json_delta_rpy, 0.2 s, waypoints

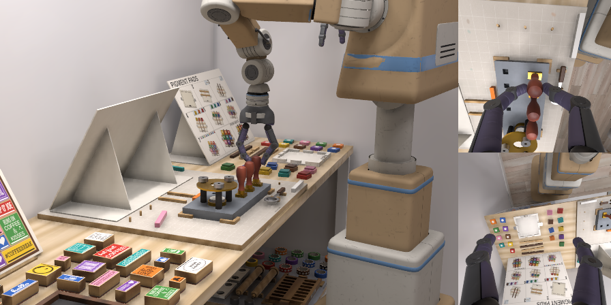R 287 -196 401, 0 0 -100, 0 100 0, 126, tips 0 -74 146, 0 74 147. L 296 226 109, 0 0 -100, -96 -29 0, 21, tips 0 20 145, 0 -18 146. Base. Camera -598 1701 540, 54 -81 -23, -83 -56 1

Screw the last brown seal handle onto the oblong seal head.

{"right": {"position": {"x": -0.1, "y": 0.0, "z": 0.0}}, "left": {"position": {"x": -0.3, "y": 0.3, "z": -1.3}, "rotation": {"roll": 0.0, "pitch": 0.1, "yaw": 1.0}, "grip": 0.05, "thumb": {"thumb_x": 0.0, "thumb_y": -3.0, "thumb_z": -1.0}, "index": {"index_x": 0.0, "index_y": 5.0, "index_z": -1.0}}, "base": {"forward": 0.0, "left": -0.2, "turn_left": 0.0}}
